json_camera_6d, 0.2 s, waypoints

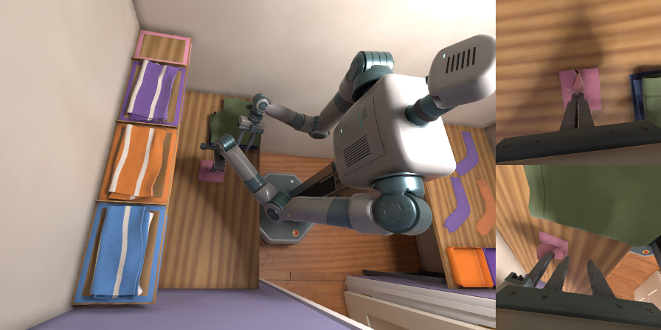R -34 -83 1210, -37 78 51, 90 16 40, 44. L -171 18 1200, -30 40 87, 0 -91 42, 4. Base. Camera 1202, 17 -34 -92
{"right": {"position": [-0.034, -0.083, 1.210], "rotation": [-0.232, -0.604, 0.762, 0.901, 0.162, 0.403], "gripper": 0.044}, "left": {"position": [-0.171, 0.018, 1.200], "rotation": [-0.954, -0.123, -0.273, -0.003, -0.908, 0.419], "gripper": 0.004}, "base": [0.000, 0.000, 0.000]}

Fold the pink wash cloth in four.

{"right": {"position": [-0.034, -0.083, 1.210], "rotation": [-0.230, -0.604, 0.763, 0.902, 0.163, 0.401], "gripper": 0.044}, "left": {"position": [-0.173, 0.014, 1.215], "rotation": [-0.958, -0.114, -0.263, -0.016, -0.894, 0.448], "gripper": 0.006}, "base": [0.000, 0.000, 0.000]}
